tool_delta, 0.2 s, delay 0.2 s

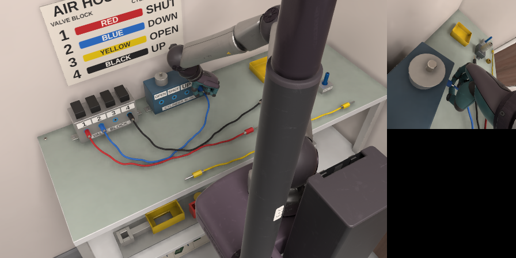R 8 926 1001, -11 99 0, 90 10 43, 0, tips 17 37 105, 19 57 107, 7 44 67, -10 42 59, -21 41 53. Base. Camera 964, -2 74 67, 100 3 0

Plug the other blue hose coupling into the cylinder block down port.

R501500499500500500511t501492502i499509501m500499507r500499506l500498506 B500500500
